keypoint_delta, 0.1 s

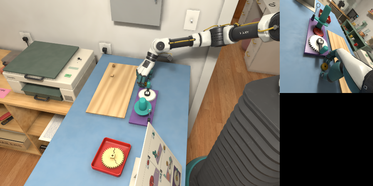R 46 767 837, -2 100 -3, -64 -3 -77, 38, tips 15 21 124, 24 73 126, 6 73 125, -10 40 66, -22 39 60. Base. Camera 783, 1 71 70, 100 -2 0

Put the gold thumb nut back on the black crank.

R500500500497500496503500503t500506500i500493500m500494500r500500500l501500500 B500500500
